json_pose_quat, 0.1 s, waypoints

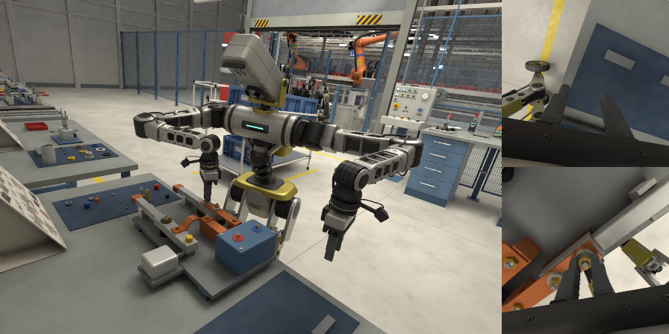R 277 -82 111, 0 0 -100, -66 -75 0, 16. L 389 413 167, 0 0 -100, 100 -9 0, 45. Base. Camera 1031 489 588, -83 -44 -34, -50 86 10
{"right": {"position": [0.277, -0.082, 0.111], "rotation": [0.001, 0.936, -0.351, -0.001], "gripper": 0.016}, "left": {"position": [0.389, 0.413, 0.167], "rotation": [0.000, -0.739, -0.674, 0.002], "gripper": 0.045}, "base": [0.000, 0.000, 0.000]}

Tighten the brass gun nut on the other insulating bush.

{"right": {"position": [0.276, -0.082, 0.112], "rotation": [0.001, 0.877, -0.481, -0.001], "gripper": 0.012}, "left": {"position": [0.389, 0.414, 0.167], "rotation": [0.004, -0.739, -0.674, -0.001]}}
